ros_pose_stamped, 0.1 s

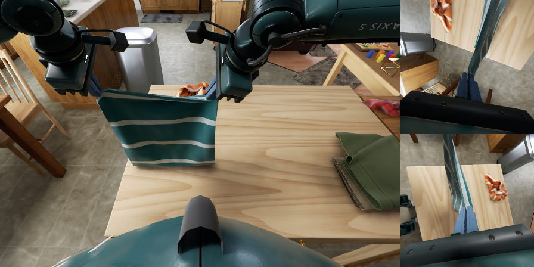R 465 -25 1162, 39 34 -85, 91 -1 42, 3. L 467 235 1171, 42 14 -90, -91 0 -42, 3. Base. Head 0 48. Camera 108 0 1422, 67 0 -74, 0 -100 0
right_pose: {position: {x: 0.4654, y: -0.0254, z: 1.1618}, orientation: {x: 0.657, y: 0.704, z: 0.268, w: 0.030}}
right_gripper: {position: 0.0026}
left_pose: {position: {x: 0.4665, y: 0.2345, z: 1.1708}, orientation: {x: -0.698, y: 0.680, z: -0.104, w: 0.199}}
left_gripper: {position: 0.0031}
base: {forward: 0.0000, left: 0.0000, turn_left: 0.000}
head: {pan: 0.001, tilt: 0.837}

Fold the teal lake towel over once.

right_pose: {position: {x: 0.4449, y: -0.0249, z: 1.1413}, orientation: {x: 0.660, y: 0.707, z: 0.254, w: 0.013}}
right_gripper: {position: 0.0000}
left_pose: {position: {x: 0.4462, y: 0.2347, z: 1.1506}, orientation: {x: -0.699, y: 0.685, z: -0.089, w: 0.184}}
left_gripper: {position: 0.0059}
head: {pan: 0.002, tilt: 0.837}
